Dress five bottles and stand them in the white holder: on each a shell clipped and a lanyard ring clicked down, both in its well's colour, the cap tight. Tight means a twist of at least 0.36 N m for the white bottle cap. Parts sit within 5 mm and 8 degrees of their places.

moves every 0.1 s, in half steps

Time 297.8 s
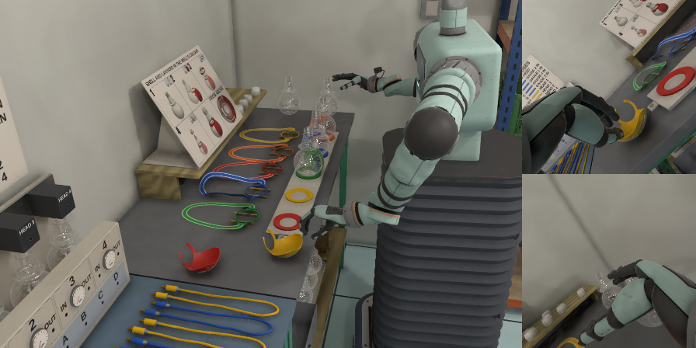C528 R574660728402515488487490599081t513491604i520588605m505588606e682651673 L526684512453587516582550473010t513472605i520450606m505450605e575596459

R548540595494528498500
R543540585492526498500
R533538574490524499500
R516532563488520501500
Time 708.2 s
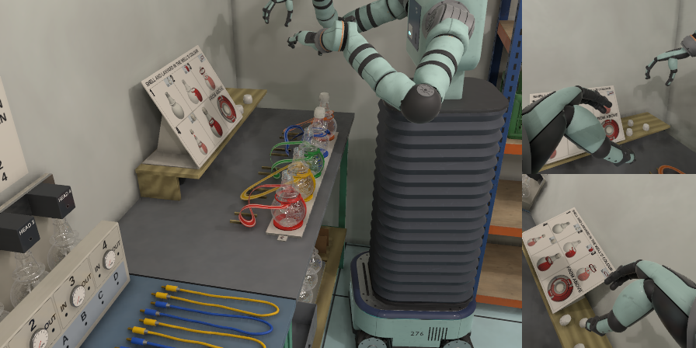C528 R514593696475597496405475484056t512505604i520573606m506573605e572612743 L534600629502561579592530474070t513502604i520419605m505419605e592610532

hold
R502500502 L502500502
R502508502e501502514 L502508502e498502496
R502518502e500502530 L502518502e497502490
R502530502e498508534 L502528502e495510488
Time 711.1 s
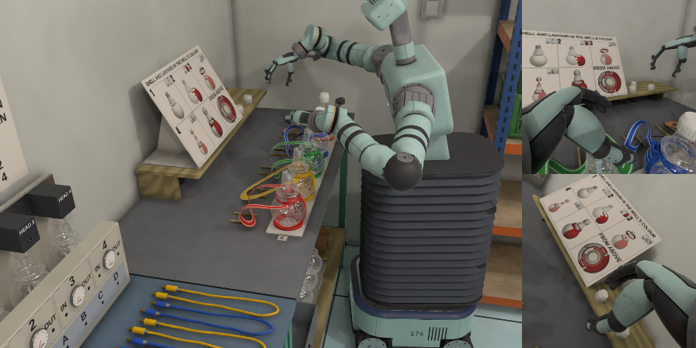C528 R514646696475597496405474485056t512505604i520573606m506573605e565633770 L530659629505562578593525474070t513502604i520419605m505419605e584650524

R504498500
hold
hold
R471510508501506492500 L500484500
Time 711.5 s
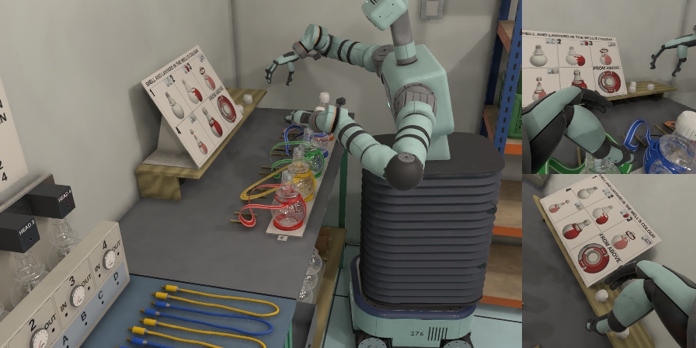C528 R514645696475597496405475484056t512505604i520573606m506573605e565633770 L531660629505562578593525474070t513502604i520419605m505419605e584650524

R441516518499512486500 L502468496500500498500
R422516523499518482500 L503476482499500492500
R410514524499524480500 L504488470497498488500
R406506524501528482500 L504496464497496486500
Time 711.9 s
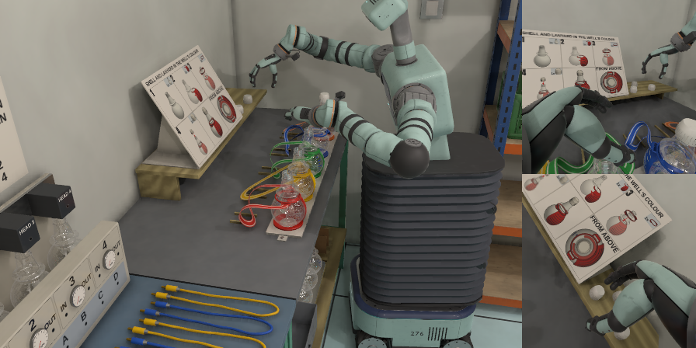C528 R498649700489599497401489498056t512505604i520573606m506573605e559634764 L531655626508563578595519475070t513502604i520419605m505419605e588639522

R409500520503528486500 L504500462495496486500
R417502515503528490500 L506506462495498488500
R427510511501526492500 L506514464497498490500
R449526509500522496500 L504520470
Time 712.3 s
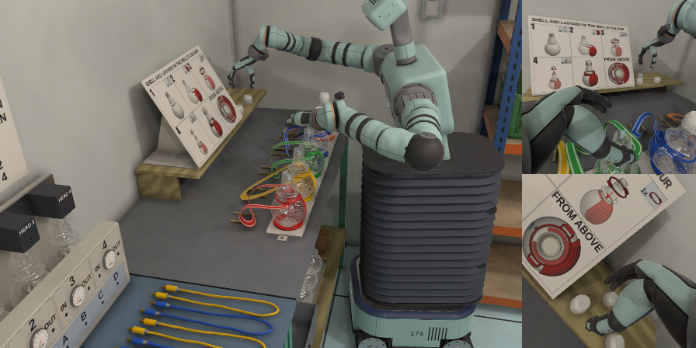C528 R479651704500600499402500518056t512505604i520573606m506573605e550632752 L531657617512564576597509477070t513502604i520419605m505419605e595637521

R472540504502518500500 L504524474500500498500
R490540503500510500500 L505528476
R500534502500504502500 L505528478
R502520502 L505516488
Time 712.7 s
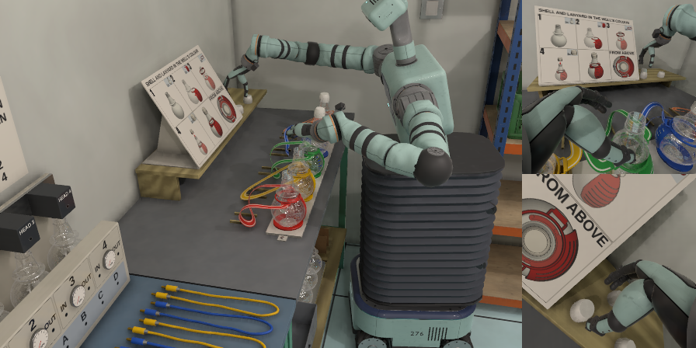C528 R475660704500600500404500527056t512505604i520573606m506573605e549636749 L532663612513563576597509477070t513502604i520419605m505419605e601646520

hold
hold
hold
R504520502
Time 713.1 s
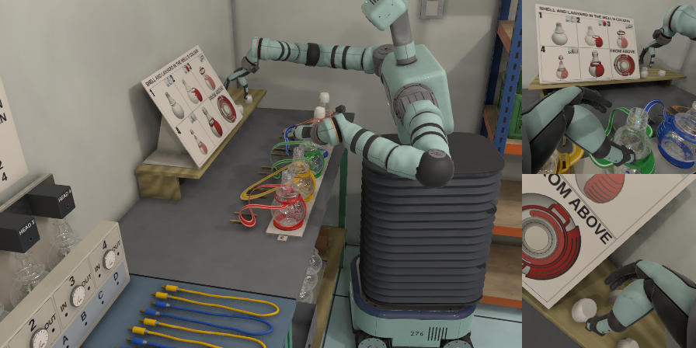C528 R475661704500600500404500527056t512505604i520573606m506573605e549636750 L532664611513563576597508477070t513502604i520419605m505419605e601647520

R504542502
R502544504
R502536504
R504526502
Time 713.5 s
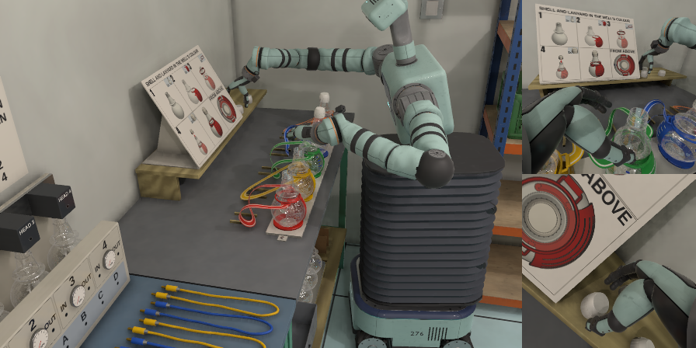C528 R475670705500600500404500527056t512505604i520573606m506573605e550642751 L532664611513564576597508477070t513502604i520419605m505419605e601647520

R504518502
hold
R502500500
hold
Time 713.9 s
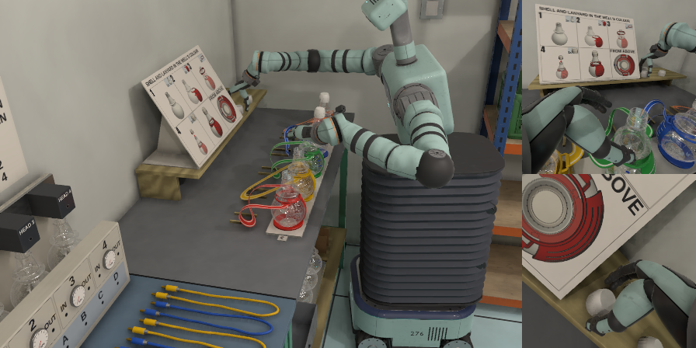C528 R475673705500600500404500527056t512505604i520573606m506573605e550643751 L532664611513564576597508477070t513502604i520419605m505419605e601647520

hold
Rt500504500i500499500m500497500
Rt500507500i500497500m500495500
hold
Rt500505500i500497500m500495500
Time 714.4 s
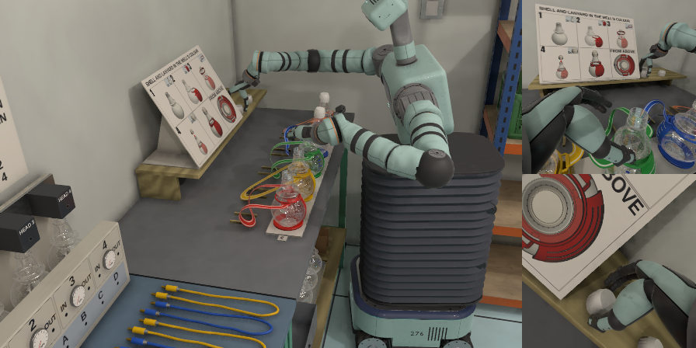C528 R475673705500600500404500527047t512511604i520571606m506569605e550643751 L532664611513564576597508477070t513502604i520419605m505419605e601647520

Rt500504500i500496500m500495500
Rt500504500m500495500
Rt500504500i500496500m500495500
Rt500504500i500495500m500495500
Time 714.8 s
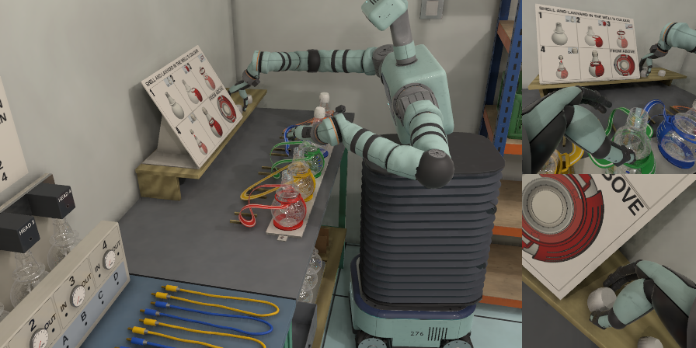C528 R475673705500600500404500527038t512515604i520567606m506563605e550643751 L532664611513564576597508477070t513502604i520419605m505419605e601647520

Rt500504500i500495500m500495500
Ri500494500m500495500
Rt500499500i500494500m499500500
Ri500494500
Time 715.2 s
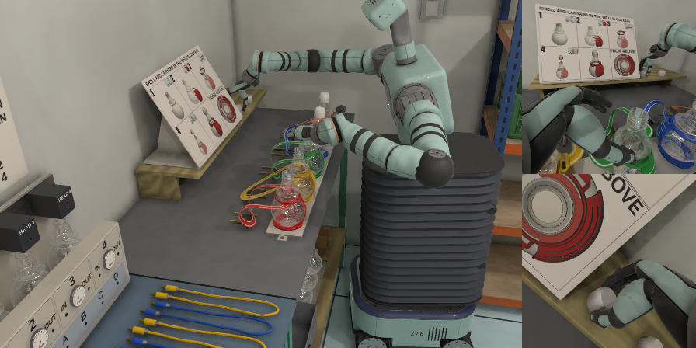C528 R475673705500600500404500527033t512515605i520560606m505561606e550643751 L532664611513564576597508477070t513502604i520419605m505419605e601647520

hold
Rt501509499i500496499m500495499
Rt502517497i499495498m500492498
Rt501512498i500497498m500494498
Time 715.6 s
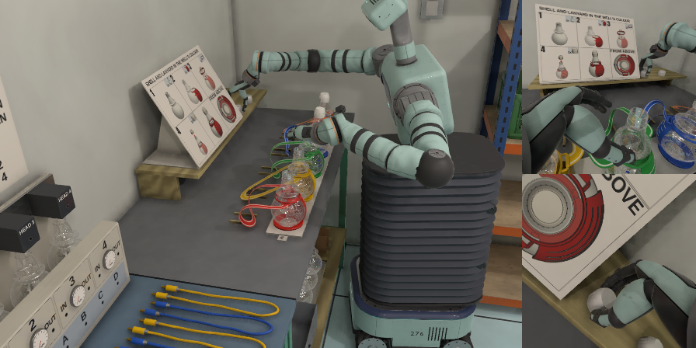C528 R475673705500600500404500527030t513517604i520559605m505560605e550643751 L532664611513564576597508477070t513502604i520419605m505419605e601647520

Rt501512498i499495499
Rt501513497i499493499m500494498
Rt501514497m500493498
R502492502
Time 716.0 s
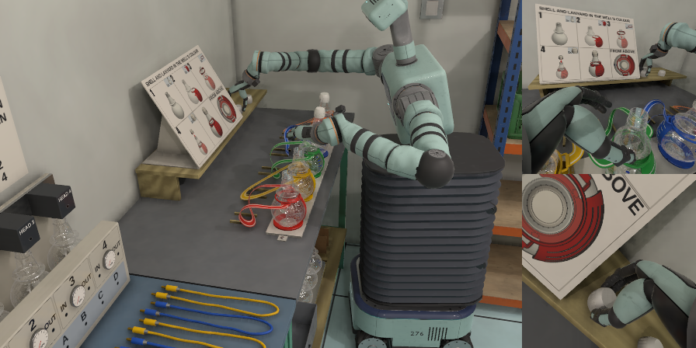C528 R475673705500600500404500527030t513517604i520559606m505560605e550643751 L532664611513564576597508477070t513502604i520419605m505419605e601647520

R504462502i499493498
R508432501500496500500
R526428500502478504500
R546436499501460510500
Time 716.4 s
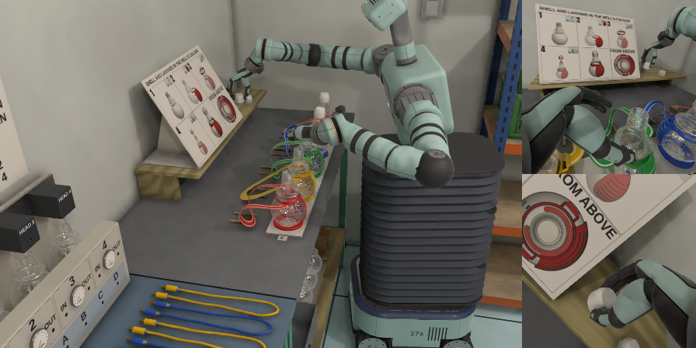C528 R478660704497600501401497515030t513517604i520559605m505560605e551638753 L532664611513563576597508477070t513502604i520419605m505419605e601647520

R564456494503448510500t501515497
R577476485505440510500t501517496i499492498m500491497
R580486475505436510500t501519495i499491498e536524540
R576488465505436508500t501520495i499490498m500490497e528526528
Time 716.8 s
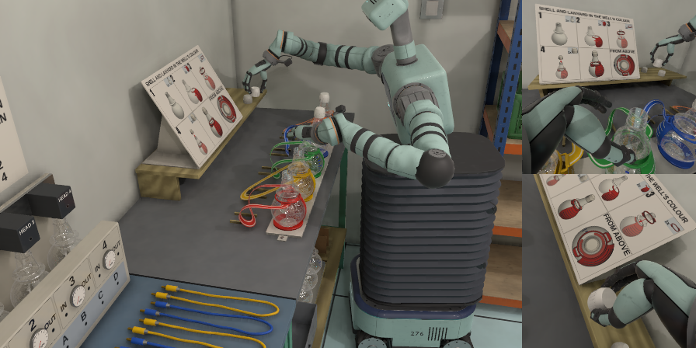C528 R494654700487599501405488470029t513517604i520559605m505560605e559640764 L532664611513564576597509477070t513502604i520419605m505419605e601647520

R571488454507436508500
R567488446507436508500
R564486438505436508500
R561484430505436508500
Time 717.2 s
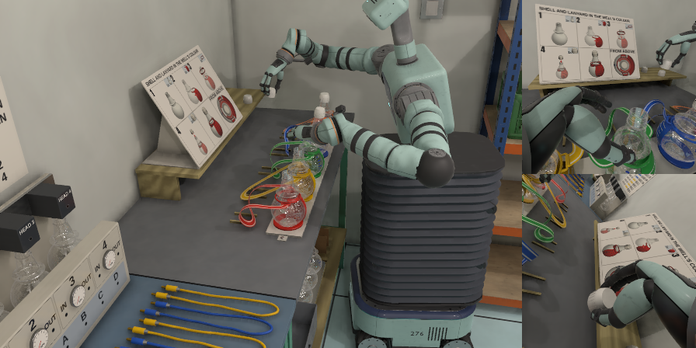C528 R508652687479598499432485429029t512517604i520558605m505559605e561643766 L532664611513564576597508477070t513502604i520419605m505419605e601646520

R559482422505436510500
R557480415503436510500
R554478407503436508500e456512441
R552476401505436510500e450508427
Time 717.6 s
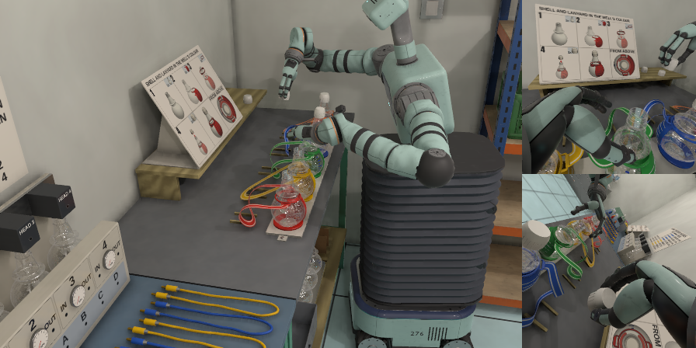C528 R519648670474596493468484406029t512517604i520558605m505559605e554644756 L532664611513564576597508477070t513502604i520419605m505419605e601646520

R551478397505436510500e451502417
R551478395503436510500e454498409
R549478395503438512500e460498401
R546482399503440512500
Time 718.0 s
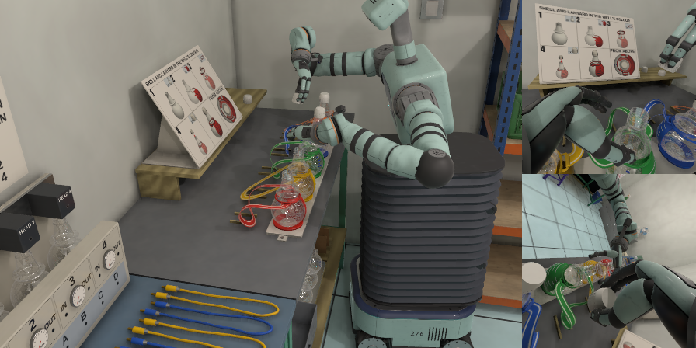C528 R529644647472594484517488402029t512517604i520558605m505559605e544643736 L532664611513564576597508477070t513502604i520419605m505419605e601646520

R542488408503442512500
R535496422501446512500
R526504441501452512500
R518512461501458510500t503520495
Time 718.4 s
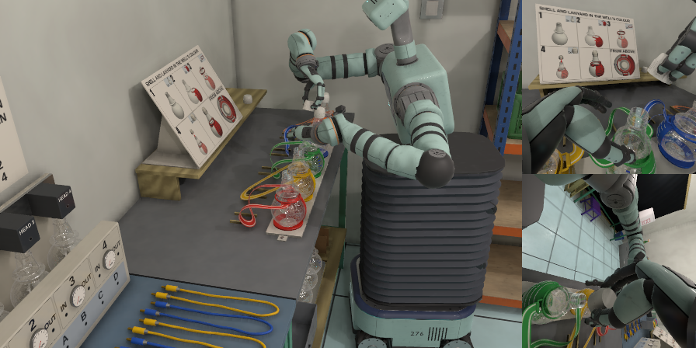C528 R537644627472592474560495420029t512517604i520558605m505559605e540642717 L532664611513564576597508477070t513502604i520419605m505419605e601646520

R511522479501468508500
R506532492500480506500
R504536500500490504500
R504536502
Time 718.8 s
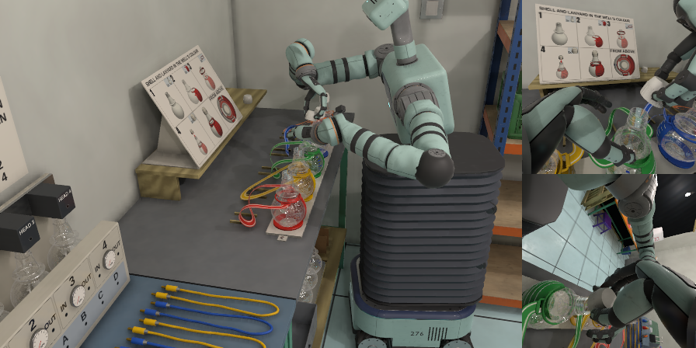C528 R538651625473591470571498429029t513517604i520558605m505559605e541647713 L532664611513564576597508477070t513502604i520419605m505419605e601646520

R504520502e504526496
R502504502e502514496
hold
hold
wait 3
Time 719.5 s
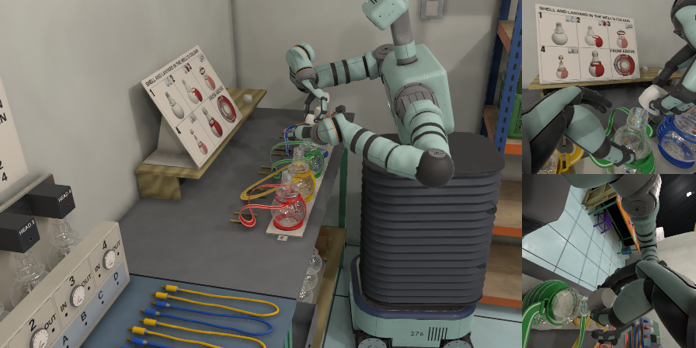C528 R538653625473591470570498429029t513517604i520558605m505559605e541650713 L532664611513564576597508477070t513502604i520419605m505419605e601646520

R502496502
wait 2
R502508502
R500518502
R496512496
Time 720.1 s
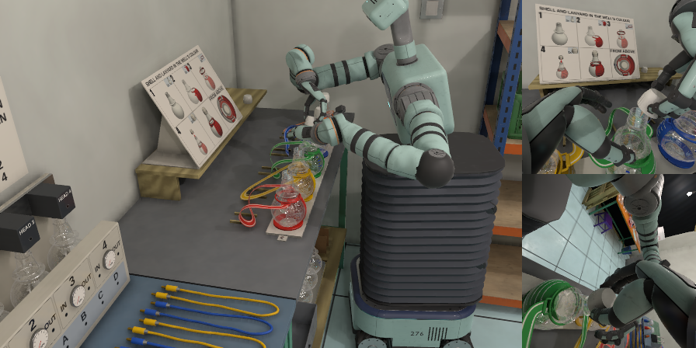C528 R537656625473591470570498429029t513517604i520558605m505559605e542652713 L532664611513564576597508477070t513502604i520419605m505419605e601646520

R491502489
R489498487 L503504508
R491498487 L505510514
R494498494 L507512516
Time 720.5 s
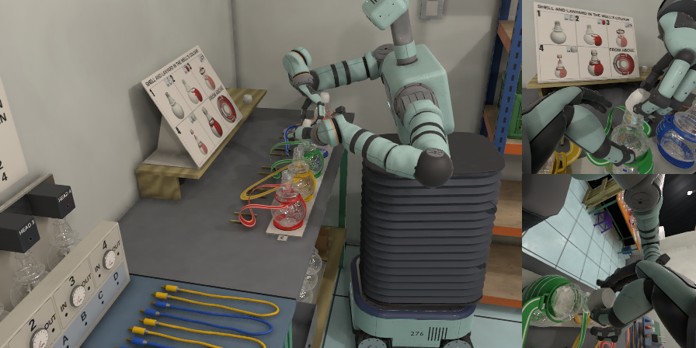C528 R535656622473592470570498429029t513517604i520558605m505559605e542652710 L532666612513563576597508477070t513502604i520419605m505419605e600646520

R498498498500500498500 L507512518
R498498498511500491500 L507512518
R496498496521500481500 L507512516
R494498494525500478500 L505514514
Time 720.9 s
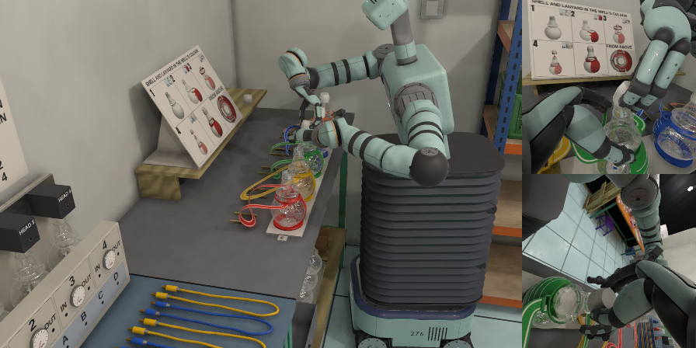C528 R534657621480596478571498429029t513517604i520558605m505559605e541647707 L533669616513564576597508477070t513502604i520419605m505419605e597646520

R494498494526500476500 L505512516
R498498496526502476500t501520495 L507512518
R500500500525502480500 L507512516
R506500504515500489500 L505506510
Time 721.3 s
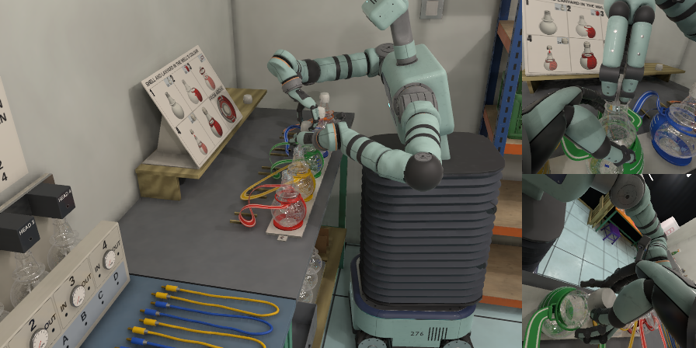C528 R533658620498600498570500429029t513517604i520558605m505559605e541638699 L534673620513563576597508477070t513502604i520419605m505419605e595649521

R509500509
R507500508500500500500
hold
hold
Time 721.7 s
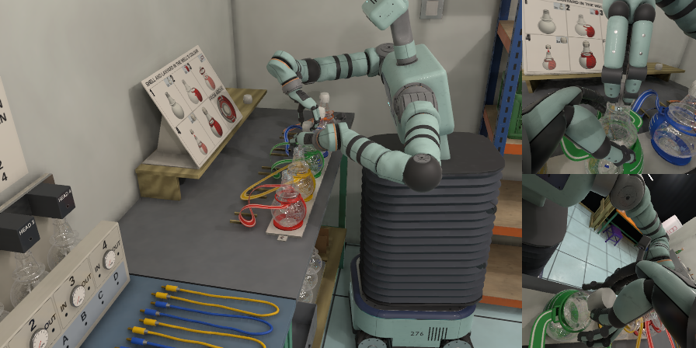C528 R534658621500600500570500429029t513517604i520558605m505559605e541638700 L534673620513564576597508476070t513502604i520419605m505419605e595650521

hold
R502496502
hold
Rt501521494e498480506
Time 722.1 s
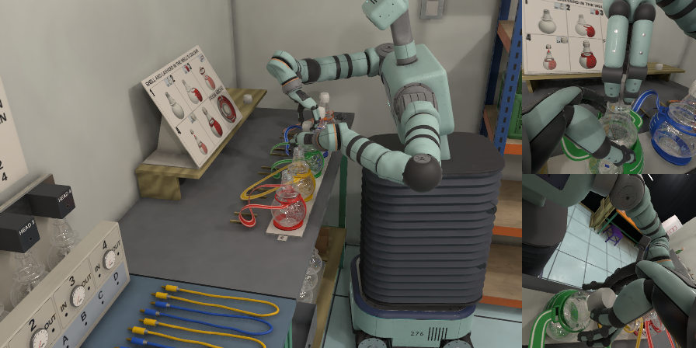C528 R534658621500600500570500429029t513517604i520558605m505559605e541638699 L534673620513563576597508477070t513502604i520419605m505419605e595650521

Re497456512
Re499446512
Rm500489496e501444510 Lt500497500i500502500m500501500
Lt500493500i500506500m500505500
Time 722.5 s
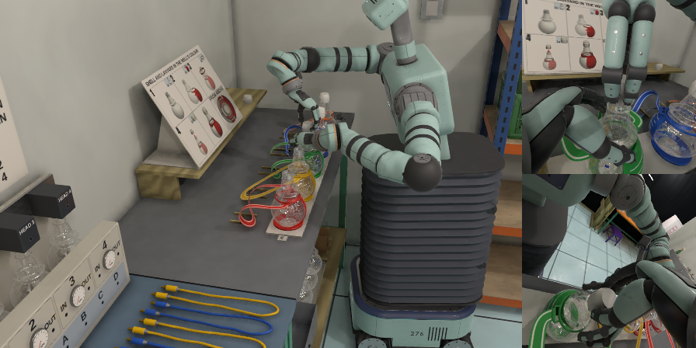C528 R534658621500600500570500429029t513518604i520559605m505560605e541627703 L534673620513564576597508477069t513501604i520420605m505419605e595650521

R502498502
R502500502 Lt500493500i500506500m500505500
R502500502 Lt500493500i500506500m500505500
R504500502e498514494 Lt500499500i500506500m500501500
